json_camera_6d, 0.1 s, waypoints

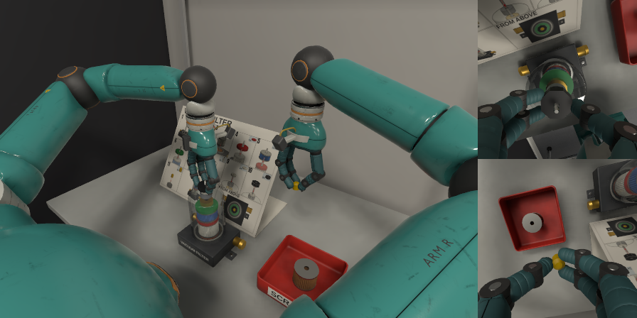R 125 49 563, 0 87 50, -70 -36 62, 5, tips 0 -13 145, 12 9 146, -12 8 147. L -81 59 628, -1 87 49, 52 42 -74, 27, tips 0 23 145, 12 -23 146, -12 -21 146. Base. Camera 563, 0 -87 -50
{"right": {"position": [0.125, 0.049, 0.563], "rotation": [-0.717, 0.349, -0.604, -0.697, -0.359, 0.621], "gripper": 0.005, "thumb": [0.000, -0.013, 0.145], "index": [0.012, 0.009, 0.146], "middle": [-0.012, 0.008, 0.147]}, "left": {"position": [-0.081, 0.059, 0.628], "rotation": [0.852, -0.250, 0.459, 0.523, 0.419, -0.742], "gripper": 0.027, "thumb": [0.000, 0.023, 0.145], "index": [0.012, -0.023, 0.146], "middle": [-0.012, -0.021, 0.146]}, "base": [0.000, 0.000, 0.000]}

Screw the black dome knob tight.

{"right": {"position": [0.126, 0.049, 0.563], "rotation": [-0.717, 0.348, -0.604, -0.697, -0.359, 0.621], "gripper": 0.000, "thumb": [0.000, -0.008, 0.143], "index": [0.012, 0.006, 0.145], "middle": [-0.012, 0.004, 0.145]}, "left": {"position": [-0.080, 0.058, 0.629], "rotation": [0.937, 0.176, -0.301, -0.349, 0.462, -0.816], "gripper": 0.012, "thumb": [0.000, 0.004, 0.138], "index": [0.012, -0.007, 0.141], "middle": [-0.012, -0.005, 0.141]}, "base": [0.000, 0.000, 0.000]}
